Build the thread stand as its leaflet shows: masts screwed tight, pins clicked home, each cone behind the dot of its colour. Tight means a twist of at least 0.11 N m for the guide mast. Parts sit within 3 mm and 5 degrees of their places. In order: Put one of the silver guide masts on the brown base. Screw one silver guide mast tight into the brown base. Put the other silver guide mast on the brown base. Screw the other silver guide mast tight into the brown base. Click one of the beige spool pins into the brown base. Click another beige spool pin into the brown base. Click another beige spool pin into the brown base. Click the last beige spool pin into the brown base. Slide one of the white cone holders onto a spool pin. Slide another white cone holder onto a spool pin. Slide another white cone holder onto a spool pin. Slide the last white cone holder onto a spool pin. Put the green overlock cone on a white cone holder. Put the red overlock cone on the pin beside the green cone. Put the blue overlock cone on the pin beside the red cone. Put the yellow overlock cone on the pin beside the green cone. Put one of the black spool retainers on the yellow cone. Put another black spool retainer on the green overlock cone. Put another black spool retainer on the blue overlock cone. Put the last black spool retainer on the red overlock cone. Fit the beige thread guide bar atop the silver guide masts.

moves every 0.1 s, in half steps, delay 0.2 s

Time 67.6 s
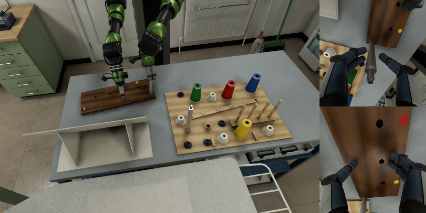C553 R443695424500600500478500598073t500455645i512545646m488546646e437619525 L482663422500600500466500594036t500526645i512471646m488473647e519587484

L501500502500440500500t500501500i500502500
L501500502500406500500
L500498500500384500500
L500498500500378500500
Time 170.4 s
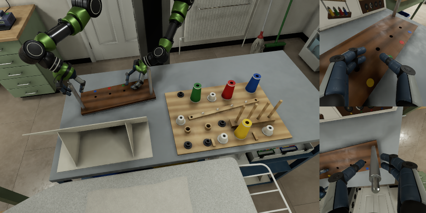C553 R396664399500600500401500487036t500473645i512526646m488526646e414601476 L453694435448550431420500560030t500524645i512477647m488477646e530614524

Rt500503500i500496500
Rt500503500i500496500m500496500
Rt500503501i500496501m500496501
Rt500503501i500496501m500496501
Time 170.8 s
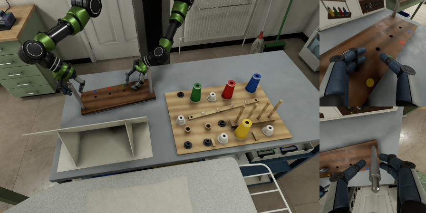C553 R396664400500600500401500487028t500476645i512521646m488522646e414601476 L453694435448550431420500560031t500524645i512477647m488477646e530614524

Rt500504500i500495500m500496500
Rt500505500i500494500m500494500
Rt500505500i500494500m500494500
Rt500505500i500494500m500495500
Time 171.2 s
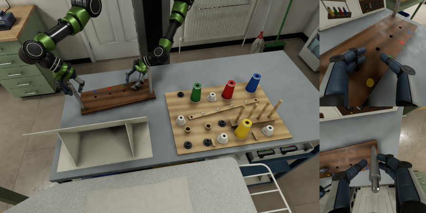C553 R396664399500600500401500487017t500481645i512516647m488516647e414601476 L453694435448550431420500560031t500524645i512477647m488477646e530614524

Rt500505500i500500499m500494500
Rt500505500i500500499m500494500
Rt500505500m500494500
Rt500504498i500494498m500496498
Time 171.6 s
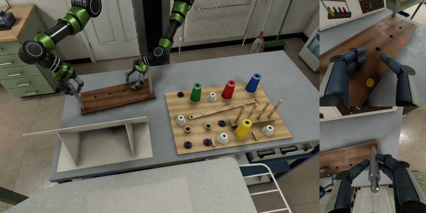C553 R395664399500600500401500487010t500486646i512515647m488511648e414601476 L453694435448550431420500560031t500524645i512477647m488477646e530614524

Rt500512494i500486495m500490495 Lm500495502
Rt500516491i500482493m500486492
R502498499500506500500i500484494m500487494
R502498499500534500500t500516492i500483493
R502498499500566500500
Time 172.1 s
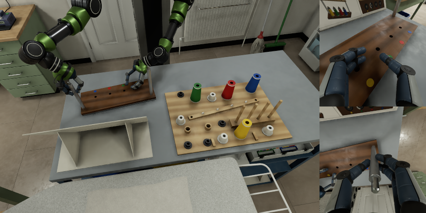C553 R396664400500600500401500487006t500488644i512514647m488508646e414601476 L453694435448550431420500560030t500524645i512477647m488477646e530614524

R501496497497592499500t500518491i500481492m500487494
R501496497497602499500t500519491
R499496498497606499500t500519490i500480492m500487494
R499496498499606498500t500520490
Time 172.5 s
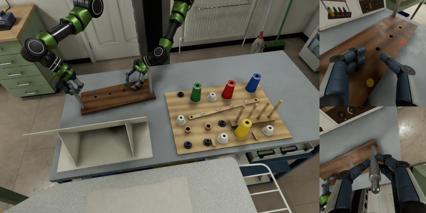C553 R396664399500600500405500531005t500488644i512513647m488507645e416606483 L453694435448550431420500560030t500524645i512477647m488477647e530614524

R499496498500606500500t500521489i500479491m500486494
R499496498498606501500t500522488i500479490m500486493
R497496499498606501500
R496496500498606501500 Lm500494502
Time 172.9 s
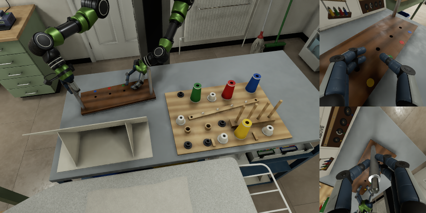C553 R396664399500600501434500575004t500488644i512513647m488507645e421611491 L453694435448550431420500560030t500524645i512477647m488477647e530614524

R496496502498606501500
R496496502498600501500
R496496502498572501500
R497496503498540501500 Lm500493502
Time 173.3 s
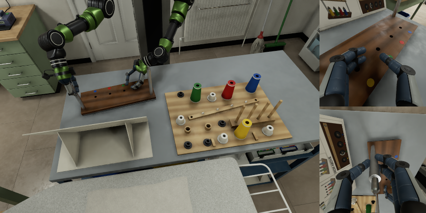C553 R395664398500600500488500599004t500488644i512513647m488506645e425613496 L453694435448550431420500560030t500524645i512477647m488478647e530614524

hold
hold
hold
hold
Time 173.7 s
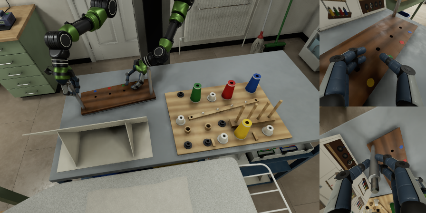C553 R395664398500600499513501599004t500488644i512513647m488506645e427614497 L453694435448550431420500560030t500524645i512477647m488477647e530614524

Rt500512495i500489496m500493497
Rt500499500i500499500m500499500
Rt500499500i500501500m500501500 Lm500493502
Rt500498500i500503500m500503500
Rt500497499i500504499m500504499
Rt500492500i500508500m500513500 Lm500493502
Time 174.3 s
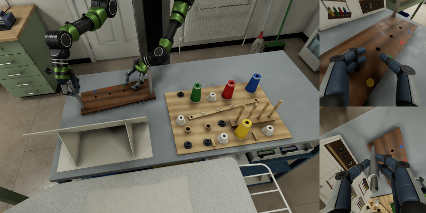C553 R395664398500600499514501599009t500486645i512515647m488508646e427614497 L453694435448550431420500560030t500524645i512477647m488477647e530614524

Rt500487500i500512499m500520500
Rt500490501i500508500m500520500
Rm500510501
R503500501m500501501
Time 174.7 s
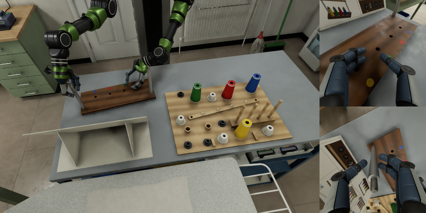C553 R394663398500600499513501599035t500474645i512526646m488528646e426614497 L453694436448550431420500560031t500524645i512477647m488476647e530614524

hold
hold
R503498503501478502500 Lm500494502
R503498503501440502500
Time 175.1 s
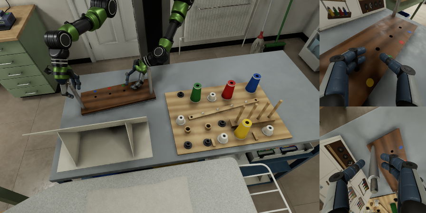C553 R395663398500600499513501599036t500473645i512526646m488527647e426614497 L453694435448550431420500560031t500524645i512477647m488477647e530614524

R503498503500402500500
R503498501500380500500
R503498501499374498500
R504498500499372498500 Lm500494502
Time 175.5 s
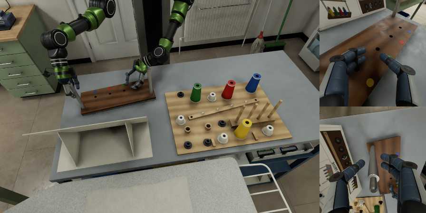C553 R395664399499600500470499595036t500473645i512526646m488526647e424613495 L453694435448550431420500560031t500524645i512477647m488477647e530614524

R505498502499372498500
R503498503499372498500
R503496503500372500500
R503496503502372499500
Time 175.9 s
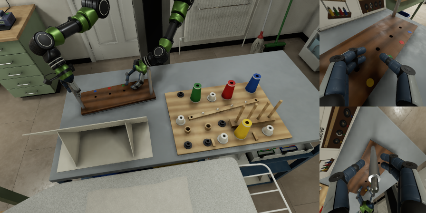C553 R396664399499600499409500542036t500473645i512526646m488526647e418608486 L453694435448550431420500560031t500524645i512477647m488477647e530614524

R503496503502394499500
R503496501502434499500
R501498502502470499500 Lm500494502
R501498502
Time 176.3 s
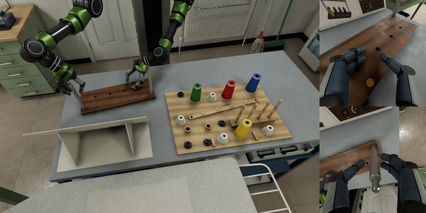C553 R396663399500600499401500489036t500473645i512526646m488526647e414601476 L453694435448550431420500560030t500524645i512477647m488477647e530614524

Rt500505500i500495500m500495500
hold
Ri500495500m500495500
Rt500505500i500495500m500495500
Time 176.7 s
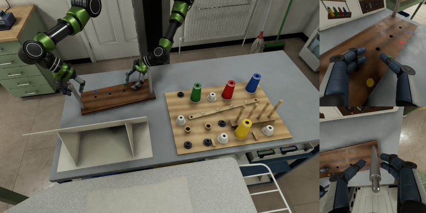C553 R396663399500600500401500486028t500477645i512522646m488522647e414601475 L453694435448550431420500560031t500524645i512477647m488477647e530614524

Ri500495500m500495500
Rt500505500i500495500m500495500
Rt500505500i500495500m500495500
Rt500505500i500495500m500495500
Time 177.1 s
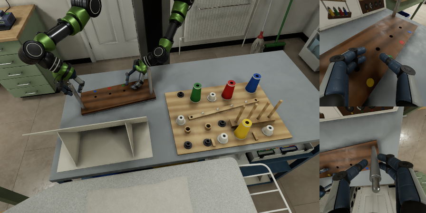C553 R396663399500600500401500487017t500482645i512517647m488517647e414601475 L453694435448550431420500560030t500524645i512477647m488477647e530614524

Rt500505500i500495500m500494500
Rt500505500i500499500m500494500
Rt500502500m500499499
Rt500508496i500492497m500492496
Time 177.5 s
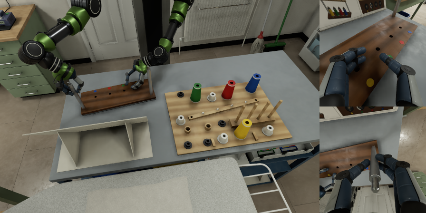C553 R396663399500600500401500487010t500487646i512515647m488513648e414601475 L453694435448550431420500560031t500524645i512477647m488477647e530614524

Rt500516491i500485493m500486493
Rt500516492i500484494m500485494 Lm500494501
R501498502500518500500
R500496500498550501500t500515493
R500496500498582501500t500516492
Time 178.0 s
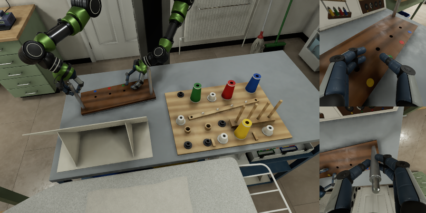C553 R396664399500600500401500488006t500489644i512513646m488512646e414601476 L453694435448550431420500560031t500524645i512477647m488477646e530614524

R500498500498600501500i500485494m500486494
R500498500499606498500t500518491i500484493
R500498500499606498500t500519490m500485493
R500498500497606499500t500522488i500482491m500483492 Lm500495502
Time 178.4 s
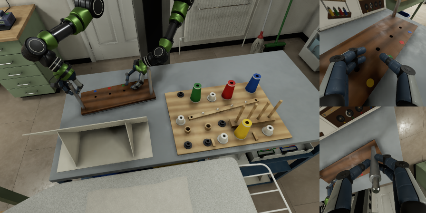C553 R396664399499600500405499531006t500488644i512512646m488511646e417606483 L453694435448550431420500560031t500524645i512477647m488477646e530614524

R500498500498606501500i500481491
R498498501498606501500
R499498503498606501500
R499498503498606501500
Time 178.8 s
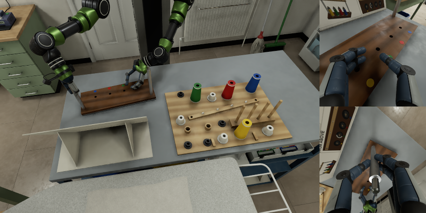C553 R395664398500600500439500580005t500489644i512512646m488511646e421611492 L453694435448550431420500560030t500524645i512477647m488477646e530614524

R499498503498606501500
R499496503498588501500t500511495i500490496m500491497 Lm500494503
R499496503498556501500t500499500i500499500m500500501
Rt500499500i500501500m500502500
